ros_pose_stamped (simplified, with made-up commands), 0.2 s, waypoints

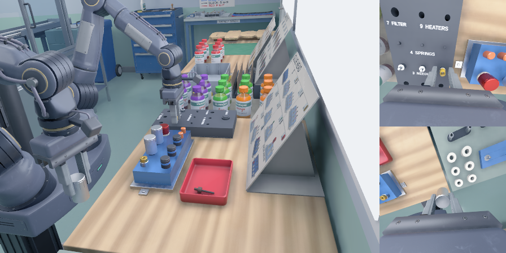R 362 -292 121, -1 0 -100, -26 -97 0, 33. L 409 242 21, 0 0 -100, 0 -100 0, 28. Base. Camera 720 -724 475, -23 87 -44, 97 23 -7
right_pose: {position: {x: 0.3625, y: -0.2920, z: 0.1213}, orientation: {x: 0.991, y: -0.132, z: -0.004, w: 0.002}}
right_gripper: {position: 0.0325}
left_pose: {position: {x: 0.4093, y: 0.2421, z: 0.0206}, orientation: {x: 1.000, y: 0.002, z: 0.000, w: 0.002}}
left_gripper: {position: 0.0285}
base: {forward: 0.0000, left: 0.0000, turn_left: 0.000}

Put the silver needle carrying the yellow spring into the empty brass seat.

right_pose: {position: {x: 0.3623, y: -0.2920, z: 0.1216}, orientation: {x: 0.991, y: -0.132, z: -0.004, w: 0.001}}
right_gripper: {position: 0.0004}
left_pose: {position: {x: 0.4088, y: 0.2419, z: 0.0136}, orientation: {x: 1.000, y: 0.002, z: 0.001, w: 0.002}}
base: {forward: 0.0000, left: -0.0002, turn_left: 0.000}
